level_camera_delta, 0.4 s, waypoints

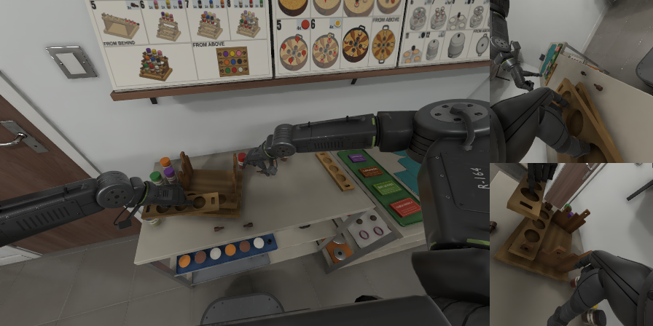R 39 466 402, 12 99 9, -89 6 46, 61, tips 13 -11 103, 13 89 104, 6 36 62, -8 34 55, -18 33 50. L -213 490 270, -4 95 30, -99 0 -14, 43, tips 13 -3 105, 12 -79 106, 5 -38 53, -8 -35 47, -18 -35 43. Base. Camera 619, 0 73 69, 100 0 0

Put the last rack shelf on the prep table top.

R372528458491468508499t500500500i500500500m500500500l500500500 L471559443499491500485t502476498i501524500m500500500r500501501l500500500 B500500500
